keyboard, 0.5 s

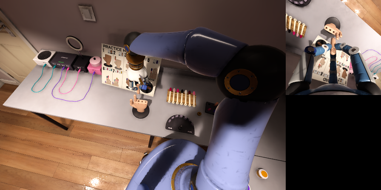R -25 528 367, 1 100 1, -99 0 17, 10, tips 0 -14 146, 11 7 146, -11 6 146. Base. Head 33 59. Camera 825, 0 86 51, 100 0 0

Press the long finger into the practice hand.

> f56 w1 i1 q4 x10 thumb 0 1 0 index -1 -1 0 middle 2 -1 -1
